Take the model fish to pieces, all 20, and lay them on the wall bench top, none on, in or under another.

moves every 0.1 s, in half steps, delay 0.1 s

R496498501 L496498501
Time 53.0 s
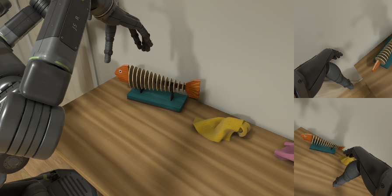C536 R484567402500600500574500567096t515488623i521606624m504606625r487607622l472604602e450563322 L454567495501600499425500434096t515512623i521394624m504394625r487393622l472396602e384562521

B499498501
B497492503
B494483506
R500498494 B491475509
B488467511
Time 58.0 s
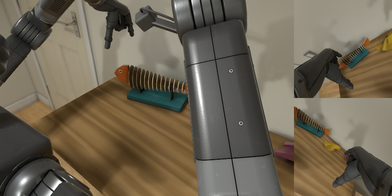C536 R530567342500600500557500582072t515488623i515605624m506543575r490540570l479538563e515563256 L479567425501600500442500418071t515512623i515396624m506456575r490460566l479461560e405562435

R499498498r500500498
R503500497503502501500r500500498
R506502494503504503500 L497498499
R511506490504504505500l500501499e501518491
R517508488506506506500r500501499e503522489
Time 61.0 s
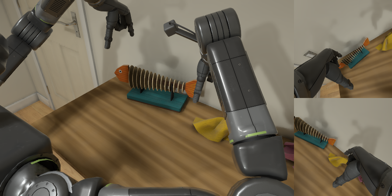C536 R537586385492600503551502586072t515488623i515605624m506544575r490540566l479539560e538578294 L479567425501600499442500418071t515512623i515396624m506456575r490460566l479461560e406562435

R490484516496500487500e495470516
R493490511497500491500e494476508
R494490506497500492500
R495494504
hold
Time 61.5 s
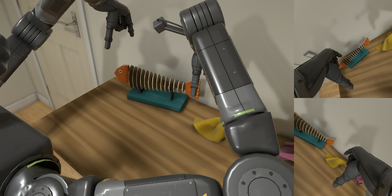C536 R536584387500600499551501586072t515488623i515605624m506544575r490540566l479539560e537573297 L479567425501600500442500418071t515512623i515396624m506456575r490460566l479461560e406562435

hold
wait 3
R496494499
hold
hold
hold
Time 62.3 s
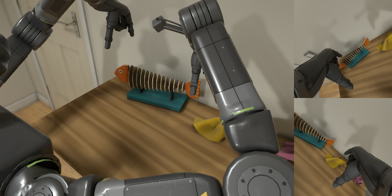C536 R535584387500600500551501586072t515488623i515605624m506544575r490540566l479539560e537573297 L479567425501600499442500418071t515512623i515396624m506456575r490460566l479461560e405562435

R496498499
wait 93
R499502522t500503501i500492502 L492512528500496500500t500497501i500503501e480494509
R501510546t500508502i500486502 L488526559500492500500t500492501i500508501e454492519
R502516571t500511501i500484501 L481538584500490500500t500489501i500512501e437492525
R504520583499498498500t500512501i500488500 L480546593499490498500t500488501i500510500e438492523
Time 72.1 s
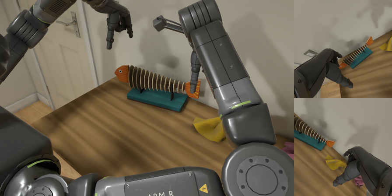C536 R536586395499600499551501586058t515495625i515592626m506544575r490540566l479539560e537571304 L478572435501600500446500416059t515505624i515405627m506456575r490460566l479461560e398560438

R505522585t500510500i500490500 L480550593499490498500t500488500e444498521
R506524580t500510500i500488500 L483554590500490500500t500488500i500506499
R507526578t500510500i500488500 L484560585502490499500t500489500i500510500
R506528580t500510500i500489500 L483568583502490499500t500489500i500511500
R506530580502498499500t500509500i500489500 L482572580499490498500t500489500i500511500
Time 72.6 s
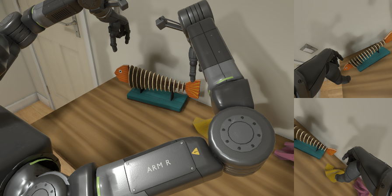C536 R539593417500600499550501587034t515510625i515575626m506543575r490540566l479539560e535571321 L474587458501600500453500412035t515488625i515419626m506456575r490460566l479461560e388566444

R503532579t500509500i500495500 L481572576499490498500t500491500i500512500
R504536577t500509500i500495500e482508561 L484574566502490499500t500491500i500512500
R504538575t500510500 L487572555502492499500t500492500i500506500
R505540566501498497500t500502499i500495499m500500499 L490562541500490500500t500497500i500504500
R504538556t500502499i500495499m500500497r500500498l500500498 L494544527500490500500
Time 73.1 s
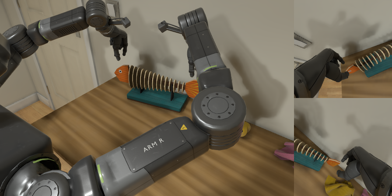C536 R541603437500600499549501587017t515523625i515567626m506543574r490540566l479539560e531574338 L471606475501600499461500408016t515475625i516432626m506457574r490460566l479461560e384577449

R502530539t500503500i500499500m500501500r500500499l500499500 L497522511t500498499i500506499m500500498r500500498l500500499
R502522525t500505500i500498500m500501500l500500499 Lt500498500i500501500m500500499r500500499l500501500
R499512511m500500499r500500498l500500499 Lm500500501
Rt500501500i500501500m500500501r500500501l500500501 Li499498500m500500501r500500501l500500501
Ri499502500
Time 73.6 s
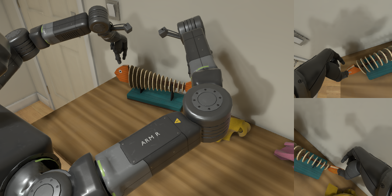C536 R541608443501600499548500588012t515527624i516564625m506544572r490540564l478539558e529577343 L471609477501600500463500407014t515474625i516433626m506457574r490460566l479461560e384579449

hold
hold
hold
Rt500501500
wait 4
R499496498 L497496497
hold
hold
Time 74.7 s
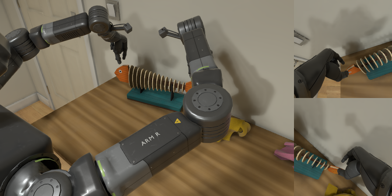C536 R542608443501600499548500588013t515527624i515566625m506544574r490540566l478539560e529577343 L471609476501600500463500407014t515474625i515433625m506457574r490460566l479461560e384579449

hold
R501526489 L502524493
R501552483t499503500i500498500 L504550488t500496500i500503500
R501562485t499505500i500495500 L504560488t500494500i501505500
R498546494t500505500 L502546493t500494500
R497526499t500505500i500495500e502508499 L499524496t499494500i500505500
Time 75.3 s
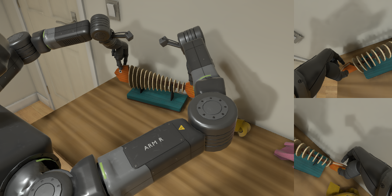C536 R542618441501600499548500588008t515530624i515564625m506544574r490540566l478539560e532582340 L472618475501600500463500407008t515470625i516436626m506457574r490460566l479461560e383584450

Rt500505500i500495500 L497508499t500495500i500505500
Rt500504500i501495500 Lt500495500i500505500
Rt500505500i501495500 L497496499t500495500i501506500
Rt500501500i500499500 Lt500498499i500502499
R497494499t500504499i500496499m500500499r500500499l501500499 L497494499t500496498i501504498m500500498r500500498l500500498
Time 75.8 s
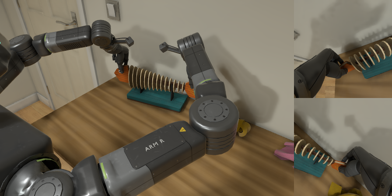C536 R542620441501600500548500588001t515535625i516558626m506544574r490540566l478539560e532582340 L472621475501600500463500407000t515464625i516441626m506457574r490460566l479461560e383585450

R497482499m500500497r500500497l501500497 L497484499m500500497r500500497
R497466499t501506498i501494498 L499468498t500494499i501506499l500500497
R497448499m500500497r500500497 L499448498m500500497r500500498
R497438497r500501498l500501498 L499434498e508466491
R497438499i501495499m500500498 L497434499r500499498l500499499
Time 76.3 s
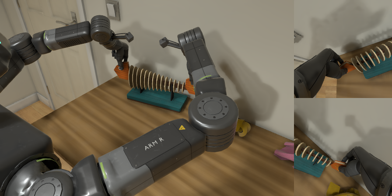C536 R542613441501600500548500588000t515536625i516558626m506544571r490540563l479539557e531578340 L472614475501600500463500407000t515464625i516442626m506457571r490460563l478461557e384580449

R497448499 L497446499
R497470499 L497470499
L500486500
hold
hold
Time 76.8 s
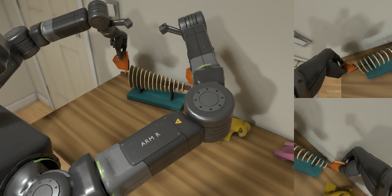C536 R542604441501600499548500588000t515536624i516558626m506544570r490541562l479540556e529575342 L472605475501600499463500407000t515464625i516442626m506456570r490459562l478460556e385577448

hold
R491498473508488499500 L499508528512506492500
R481502449516476499500 L499524559524514484500
R476508426521470499500e547532394 L498550577530516482500
R472514415522470501500e541536381 L499570574532516481500
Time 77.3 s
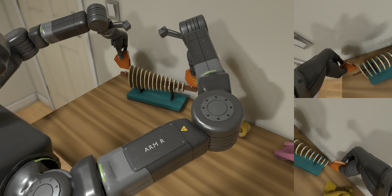C536 R539605435501600507539493592000t515536624i516558626m506544570r490541562l479540556e535579328 L473608483508599510458512410000t515464625i516442626m506456570r490459562l478460556e379582450

R472522410522468501500e532542380 L497588566531516479500
R473530412521468499500 L497592554531518479500
R474540416521468499500 L497588535529518480500
R477546419522470501500 L496578518528516482500t502494498m500500499e462562500
R481554422522468501500 L496560508521512487500e472546499
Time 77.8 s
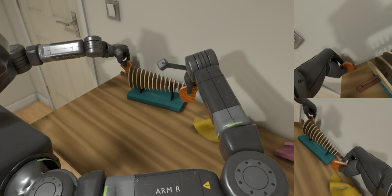C536 R532613414498597525513475596000t515536624i516558626m506544570r490541562l479540556e540590298 L474629498527591532450542424000t515464625i516442626m506456570r490459562l478460556e368599452

R483560430521468499500 L496540499512508492500t501496499i500504499e482530497
R487564441521468499500 L491522492t500499500i500501500m500500501
R489562455522468501500 L484514482501500497500t499501500i500499500
R493558466520468502500 L474512473t499501500i500499500
R499550479519472500500 L468516466t499502500i500498500
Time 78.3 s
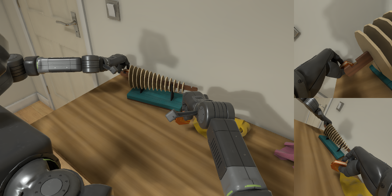C536 R528628399488590541486457590000t515536624i516558626m506544570r490541562l479540556e536599279 L472637496534586538450550430002t515465625i516441626m506456570r490459562l478460556e362605452

R501538489514482498500 L467518465t500502500i500498500
R499530492508490499500t500503500i500496499 L467520465t500505499i499495499r500500501
R500518487t500501500i500499500 L467520465t500511499i499489499m500500502r500500502l500500502
R506510479t500499500i500501500 L470520468t500516498i499484498r500501503l501501503e475504496
R511510469i500502500 L480512479t500511499i499489499m500500502r500500502
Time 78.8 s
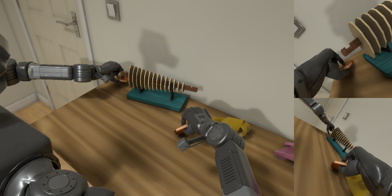C536 R529636396484587547476450583001t515535625i516558626m506544569r490541562l479540556e535602276 L464642487534586538450550430014t515473625i515433626m506456571r490459563l478460557e354608451

R515514461t500498500i500502500 Lt500504500i500496500m500500502r500500502l500500501
R515516457t500498500i500503500 L497492499i500502501m500500502l500500501
R515518457t500495499i499506499m500500501r500500501l500500501 L500482500498500501500t500503501i500498501r500500501
R513520458t500488499i499512499m500500502r500500502l500500502 L502458499489500499500t500509500i500491500
R511518463t500486499i499513499l500499502 L507434496476498497500t500513500i500486500
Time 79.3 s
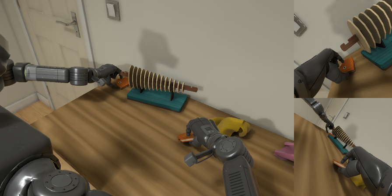C536 R533641386484587547476450583008t515531624i516563626m506544570r490541562l479540556e531600268 L462641486534587537450549429027t515482624i515424626m506456574r491459565l479461559e354606451

R507510477t500490500i499509500m500500502r500500502l500499502 L513412489467496496500
Rt500496500i500503500m500500502r500500502 L521404480465496495500e530444507
R498492501m500500502l500500502 L532404475463496495500i500499500e538444506
R497480503498502501500t500501500 L541410470463496495500e550450505
R497458518493508504500m500500501 L547426463463498495500e556460503
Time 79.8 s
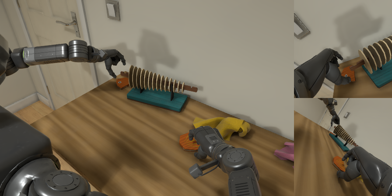C536 R534642382484587547476450583024t515519624i515574625m506544573r490541565l478539559e530599266 L468620481536593511454528416045t515494624i515412626m506456574r491459565l479461560e362593452

R499436534489514510500t500503500i500497500r500499501 L548442461463498495500
R497426560484520514500t500503500i500496500r500499500l501500499 L541464465463496495500
R497424579480524517500t500501500i500498500m500500501r500500501l501500500e531496576 L532482475465496495500
R496432596478526518500t500502500i500497500r500500499 L516494486478498497500
R497440600480524517500t500500501i499500500r499500500 L503498495491500499500
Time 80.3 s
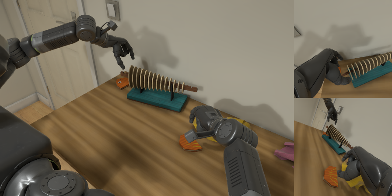C536 R534627396480590538495460591020t515522624i515571625m506544574r490540566l479539559e536599281 L479610471539590483457502410045t515494624i515412626m506456574r491459565l479461560e373588452

R496452602480524517500i499500500
R497460604480526517500i500501500
R495468607480526517500e506470627 L497496499
R497472611480526517500t500500499e496466628
R496476609480524517500r501500500e485466627
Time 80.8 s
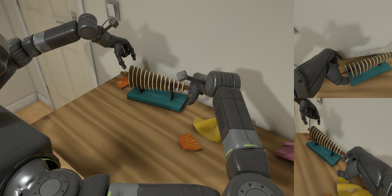C536 R535617423472592527520478596020t515522625i515571626m506544574r490540566l479539560e540593312 L479610471539590481456500410045t515494624i515412626m506456574r491459565l479461560e373588452

R497484604480526517500e475470622
R498490583480526517500
R498496558482524516500
R499498530489516512500
hold
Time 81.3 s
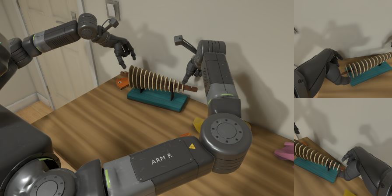C536 R535614444463591518541499591020t515522624i515571626m506544574r491540566l479539560e534587335 L479610471539590481456500410045t515494624i515412626m506456574r491459565l479461560e373588452

hold
hold
hold
hold
hold
R494524500 L504524499
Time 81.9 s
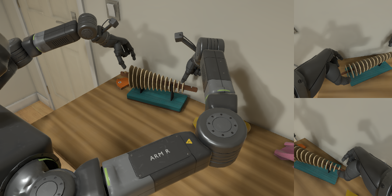C536 R535614444462591518542499591020t515522624i515571626m506544574r491540566l479539560e534587335 L479610471539590481456500410045t515494624i515412626m506456574r491459565l479461560e373588452

R490550501 L508550497
R492556503 L508564497
R498538501 L504556499
R499518498 L499542498
R497506497 L497528497
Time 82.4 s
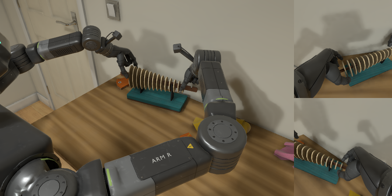C536 R534624445462591518542499591020t515522624i515571626m506544574r491540566l479539560e535592335 L481623471539590481456500410045t515494624i515412626m506456574r491459565l479461560e372595452

L497514499
hold
hold
L499498498
Le502494499
hold
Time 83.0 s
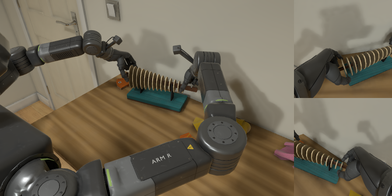C536 R534625445462591518542499591020t515522624i515571626m506544574r491540566l479539560e535592335 L481626471539590481456500410045t515494624i515412626m506456574r491459565l479461560e372596452

hold
hold
hold
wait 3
Lt500494500i500504500
Lt500489500i500510500
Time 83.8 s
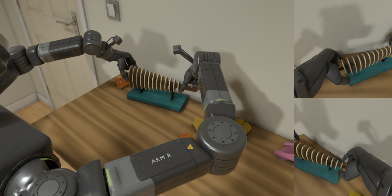C536 R534625445462591518542499591020t515522624i515571626m506544574r491540566l479539560e535592335 L481625471539590481456500410044t515494624i515413626m506456574r491459565l479461560e372596452

Lt500499500i500501500
Lt500497500i500502500m500500499r500500499l500500499
Lm500500497r499500498l500500498
Lt501496500i501503500r499500497l500500497
Lm500500497
Lt500497500i500503500
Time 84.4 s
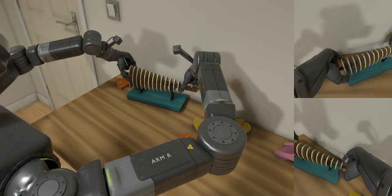C536 R534625445462591518542499591020t515522624i515571626m506544574r491540566l479539560e535592335 L481625471539590481456500410036t515488624i515417626m506456571r490460563l478461557e372596452

Lr500499499l501499499
Lm500500499
Lt500496500
hold
L499488498
L499472498i500503500
L497450499
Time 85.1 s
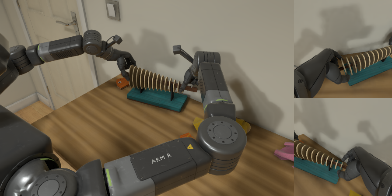C536 R534625445462591518542499591020t515522624i515571626m506544574r491540566l479539560e535592335 L481623471539590481456500410035t515487625i515417626m506456569r490459562l479460556e373595452

L497430499
L497422499
L497430499
L499452498
L500476500
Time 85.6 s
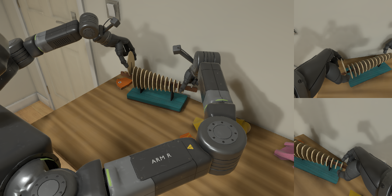C536 R534625445462591518542499591020t515522624i515571626m506544574r491540566l479539560e535592335 L481607471539590481456500410035t515487625i515417626m506456569r490459562l479460556e375588452

Le502492499
L497498499
hold
hold
hold
hold
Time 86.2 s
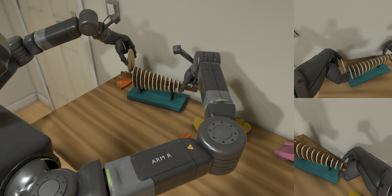C536 R534625445462591518542499591020t515522624i515571626m506544574r491540566l479539560e535592335 L481607471539590481456500410035t515487625i515417626m506456569r490459562l479460556e375587452

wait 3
L470498480503496509500
L443500460507492521500
L420504444509490527500
L412510438509490528500
L407520436508490529500e461478496
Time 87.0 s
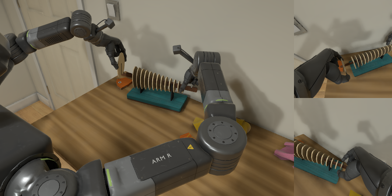C536 R534624445462591518542499591020t515522624i515571626m506544574r491540566l479539560e535592335 L466608462525596489462499407035t515487625i515417626m506456569r490459562l479460556e368583451

L408528438508492529500
L408534438508492529500
L408536440508492529500
L411542441508490529500e482488496
Rt500502500i500498500 L413550442508490529500e483474493
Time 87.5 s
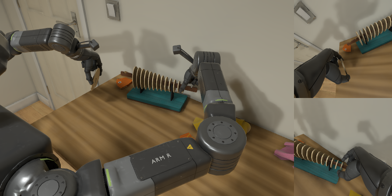C536 R534625445462591518542499591020t515522624i515571626m506544574r491540566l479539560e535592335 L442618448503600498470498405035t515487625i515417626m506456569r490459562l479460556e360580451

R499496496t500503500i500496499m500500499l500500499 L418558443508490531500e492454490
Rt500501500i500498500m500499500l500499500e500502500 L424564447508492529500e504448488
Rt500506500i500495500l500499500 L438572453508492529500e529446486
Rt500509500m500500501l500500501e499494503 L457576459508490529500t499497500i501504500e559452489
Rt500506500i500495500 L485572473507490527500e585460491
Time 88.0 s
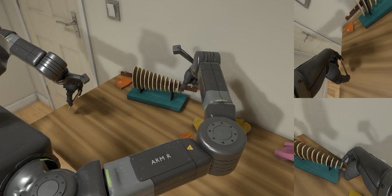C536 R533625445462591518542499591012t515528624i515567626m506543574r491540566l479538560e535592335 L424635436478597505478500402035t515487625i515417626m506456569r490459562l479460556e364568448

R499494498t500500501 L508562485505492522500t499498500i501503500e594478490
R497484497t500500499i500495499m500500499r500500499l500500499 L517548494504496513500t501499500i500501500
R497464497t500501499m500500497r499501498l500500498 L515534495t501500500i499499500
R496446499t501505499i501495499r500500497l501500497 L509522497500500500500t501501500i499498500
R498436494499500498500m500500497 L506510498t500502500i499497500
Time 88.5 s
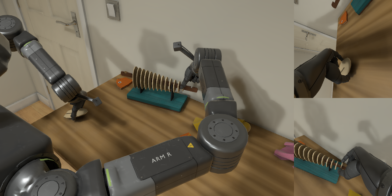C536 R534619445462591518542499591011t515528624i515564625m507544572r490540564l479539558e535589335 L426647434467594507482501402036t515488625i515417626m506456569r490459562l479460556e379568447

R511442469496500493500i500496499m500500497r500500498l500501498 L502496499t500503500i500497500
R527456441494500487500 L500482500499500498500t500505500m500500502r500500502l500501501
R539476415492500482500t500504499l500501499 L510454505496504489500m500500503l500500502
R545494401491500478500e520486420 L522428516493508479500m500500504r500500502l500501502
R548506396488498477500 L537412530491510472500r500500502l500500502e430474492
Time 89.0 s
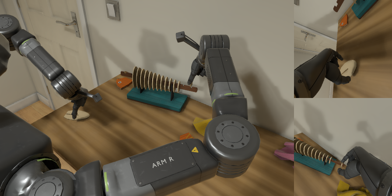C536 R541610429474596513543499590011t515528625i515564625m507544570r490540562l479540556e538583322 L429639435475597505479499402043t515493625i515414626m506456572r490459564l479460558e373565446

R546514398488498477500 L551410540490510470500m500500502e436476492
R547522400488500477500 L565412550491510467500l500500501
R545528401488500477500 L570424553491510467500r500501501
R547534400487500475500 L578434558491512467500
R546538403488500477500 L583442559491512467500
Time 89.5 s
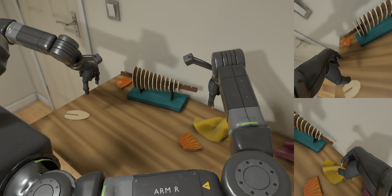C536 R554617402495600503542499591011t515528624i515564625m507544570r490540562l479540556e540585301 L448619447502600497470498405043t515493625i515414626m506456574r490460566l478461559e363563445

R543544406488500477500 L585452560491510467500e511514507
R542550410488500477500 L588460562491510467500e521516508
R538556416488500477500 L590472563491510465500e531526511
R531562422489498478500 L592488562491510467500e534536514
R521556442489498480500e490510463 L587514558492510469500e539544515
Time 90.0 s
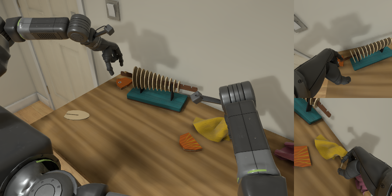C536 R565631379515599493542500591011t515528624i515564625m507544570r490540562l479540556e537591282 L472610463528595486461499408043t515493625i515414626m506456574r490460566l478461559e369568448

R510544461493500485500e490508470 L576536546493508473500
R502524480495500491500 L549560528494504483500
R499506492499500496500 L525566511
L508560499
L501540496
